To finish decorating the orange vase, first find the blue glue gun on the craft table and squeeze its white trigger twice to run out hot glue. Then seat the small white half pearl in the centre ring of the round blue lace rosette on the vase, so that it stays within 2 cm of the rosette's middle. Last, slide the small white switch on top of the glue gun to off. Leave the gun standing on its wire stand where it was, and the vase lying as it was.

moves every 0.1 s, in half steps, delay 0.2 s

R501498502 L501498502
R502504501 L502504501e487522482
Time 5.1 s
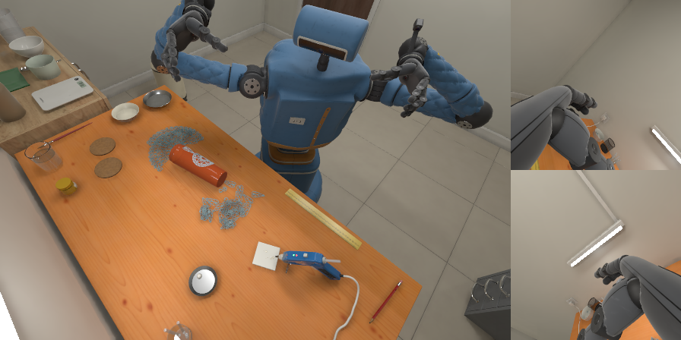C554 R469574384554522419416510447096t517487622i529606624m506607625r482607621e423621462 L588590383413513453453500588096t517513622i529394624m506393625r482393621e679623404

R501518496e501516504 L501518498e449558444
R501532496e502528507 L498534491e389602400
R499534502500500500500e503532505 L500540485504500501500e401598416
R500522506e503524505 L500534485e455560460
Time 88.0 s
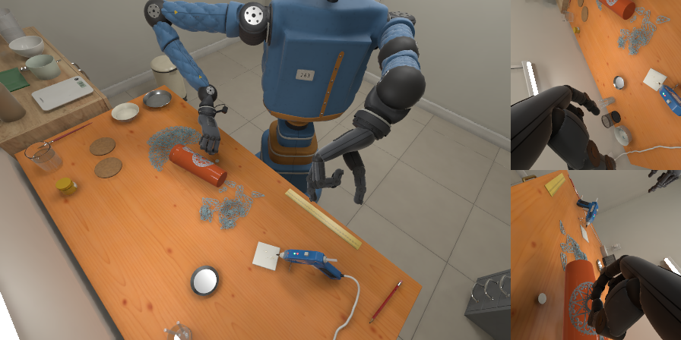C554 R459679401467583455547473416000t518540607i524551609m506544574r487540566e420593484 L541604313506567426594471482046t517496623i527412625m506456574r487460566e595580406

R503454503m500500497r500500497e499452487 L503436520496500501500e491442518
R503452503m500500497r500500497e499452489 L505434520e496446515
R502456501m500500497r500500497e500458492 L506440516498500499500e496452513
R502468501m500500497r500500497e500468492 L505458512498500499500e497470510
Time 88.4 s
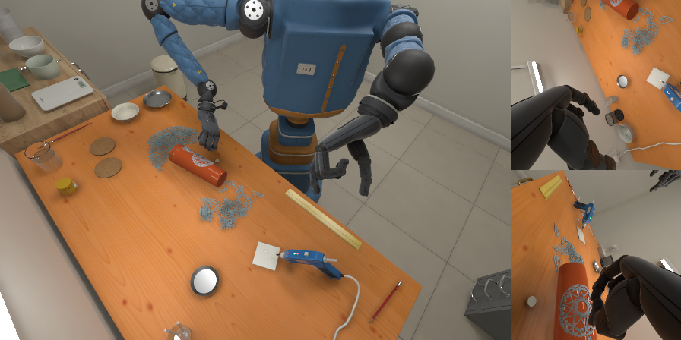C554 R460670402467583455547473416000t517541607i524550608m506544569r487540561e420584482 L541591315506566425594471482046t517496623i527412625m506456574r487460566e594568410

Rm500500497e500484492 L502482509e497490503
Rm500500497r500501498 Le498500501
hold
Rm500501498r500501499
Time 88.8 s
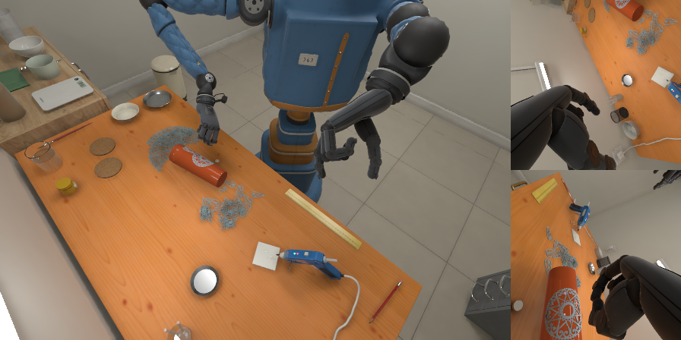C554 R460666401467583455547473416000t517541607i524550608m506544565r487541558e420579481 L541587316506565424594471483046t517496623i527412625m506456574r487460566e593564411

R501496502r500501499
R501498504r500501499
R505502512503502503500t500498505i500503505m500500502r500500501
R509508521506506508500t499477515i502524515m500500506r500499505
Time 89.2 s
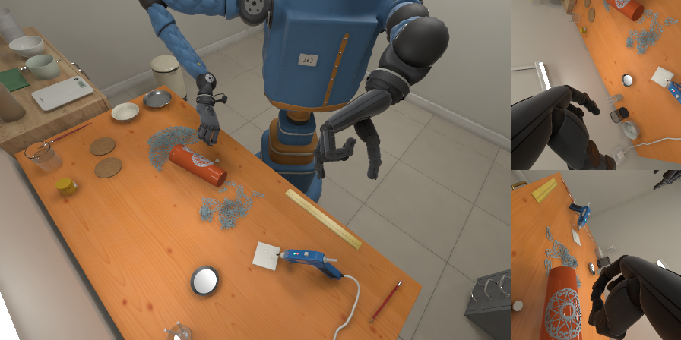C554 R460666401467583455547473416000t517541607i524550608m506545564r487542557e420579481 L541586316506565424594471483046t517496623i527412625m506456574r487460566e593563411

R514514531507508512500t498465515i503537515m500499510r500500507
R514516537509510513500t500465510i503536509m500499508r500500507
R514518539508510515500t501478503m500500505r500499505
R514522537508510515500m500500502
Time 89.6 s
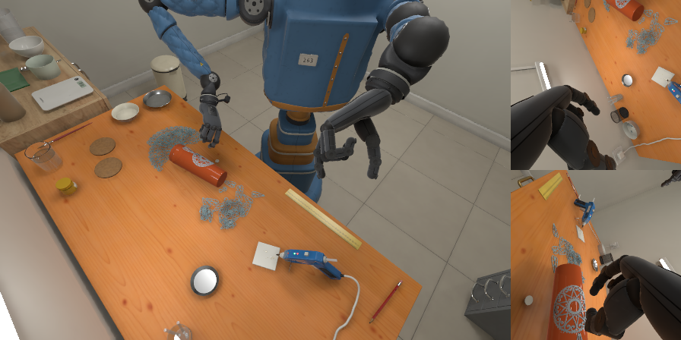C554 R461669406460582460544479413030t515515622i527580624m506544572r487542563e420583479 L541586316506565424594471483046t517496623i527412625m506456574r487460566e593563411

R512528532508512515500
R511534526508512515500
R507538512511510513500
R504540501509510513500
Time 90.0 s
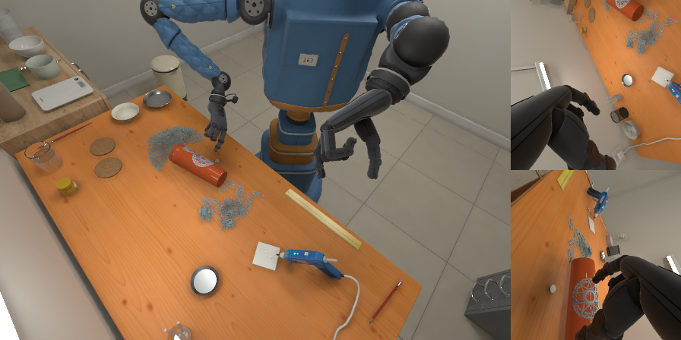C554 R463675414448580469539490408052t517500624i528593625m506544575r487540566e421593475 L541586316506565424594471483046t517496623i527412625m506456574r487460566e593563411

R501542496507508512500
R499542496506506510500
R497534495503504505500
R499524496
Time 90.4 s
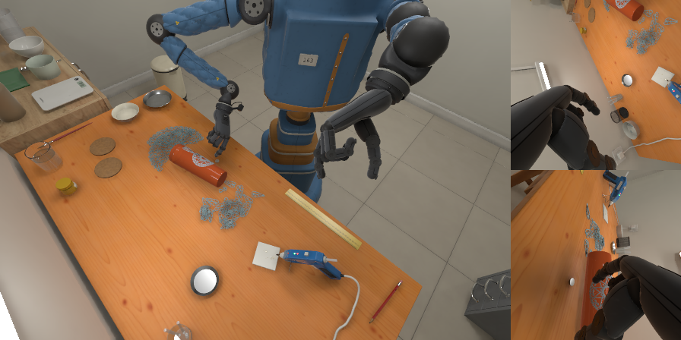C554 R463685414439576478533499406052t517500624i528593625m506544575r487540566e424604471 L541586315506565424594471483046t517496623i527412625m506456574r487460566e593563411

R501512498
hold
hold
R502496501
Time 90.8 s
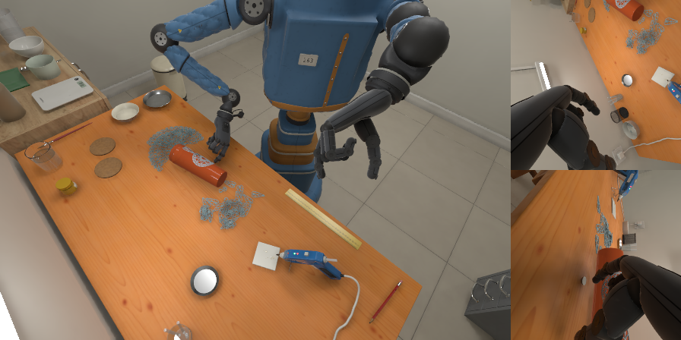C554 R462690413438575479532500405052t517500624i528593625m506544575r487540566e425607470 L541586316506565424594471483046t517496623i527412625m506456574r487460566e593563411

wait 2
R501504498
R500512494
R499516496
R502512501
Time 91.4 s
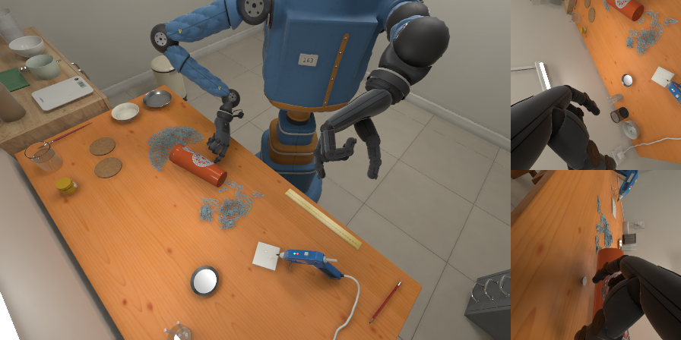C554 R462691412438575479532500405052t517500624i528593625m506544575r487540566e425608470 L541586316506565424594471483046t517496623i527412625m506456574r487460566e593563411

R503506505
R504498507
R503494511
R503492511
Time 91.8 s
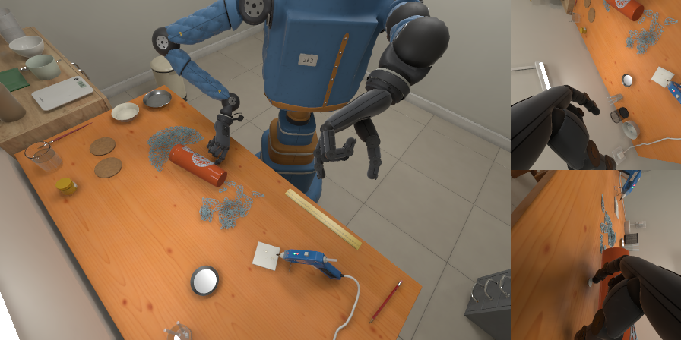C554 R462693413438575479532500405052t517500624i528593625m506544575r487540566e426609469 L541586316506565424594471483046t517496623i527412625m506456574r487460566e593563411

R504490514
R504488514
R506490516
R506490516
